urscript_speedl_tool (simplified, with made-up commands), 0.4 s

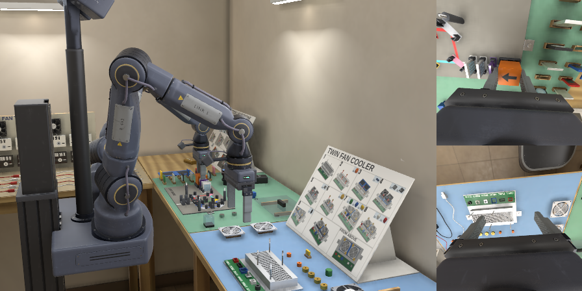R 53 444 1225, 0 100 0, -31 0 95, 110. L -75 561 1958, 0 100 0, -30 0 95, 43. Base. Camera 605, 0 21 98, 100 0 0

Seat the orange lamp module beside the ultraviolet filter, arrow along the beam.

right: speedl(in_tool([0.000, 0.000, 0.000, 0.00, 0.00, 0.00]), a=5)
right: rq_move(0)
left: speedl(in_tool([0.001, 0.001, 0.020, 0.00, 0.00, 0.00]), a=5)
left: rq_move(179)
set_base([0.000, 0.000, 0.000])
